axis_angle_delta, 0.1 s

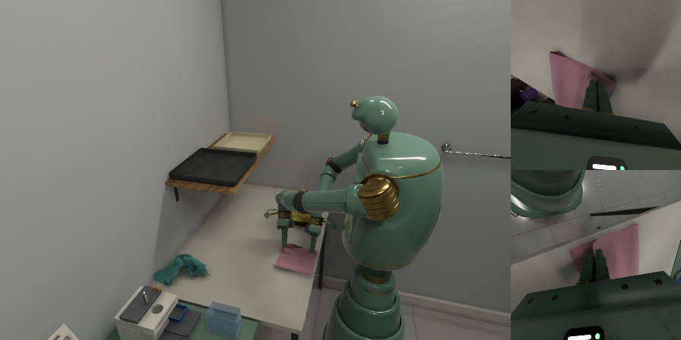R 278 -22 31, 0 48 -88, -3 88 48, 3. L 412 -24 39, -11 42 -90, 0 -90 -43, 2. Base. Camera 109 1150 1010, 31 -85 -43, -94 -33 -3

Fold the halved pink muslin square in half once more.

right position: 0.0 -0.6 -0.3; rotation: 0.99 0.16 0.00 0.7; gripper: 0.3
left position: 0.0 -0.8 -0.4; rotation: -0.97 -0.23 0.00 3.2
base: 0.0 0.0 0.0
